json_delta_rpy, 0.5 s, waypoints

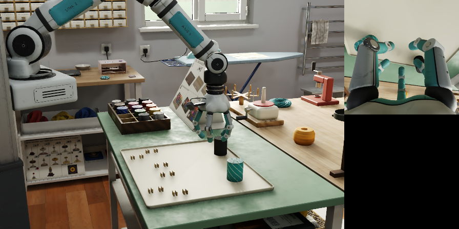R 557 -325 925, 0 1 -100, 86 51 0, 62, tips 0 -39 147, 37 -12 146, 23 32 147, -23 31 147, -38 -12 146. Base. Camera -346 -1328 1396, 56 78 -28, 81 -59 -1

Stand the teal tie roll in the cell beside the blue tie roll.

{"arm": {"position": {"x": -8.9, "y": -116.7, "z": -21.8}, "rotation": {"roll": -0.3, "pitch": -0.1, "yaw": -5.6}, "thumb": {"thumb_x": 0.0, "thumb_y": 0.4, "thumb_z": 0.0}, "index": {"index_x": -0.4, "index_y": 0.0, "index_z": -0.1}, "middle": {"middle_x": -0.5, "middle_y": -0.4, "middle_z": -0.1}, "ring": {"ring_x": 0.5, "ring_y": -0.7, "ring_z": -0.1}, "little": {"little_x": -0.1, "little_y": -0.1, "little_z": -0.1}}}
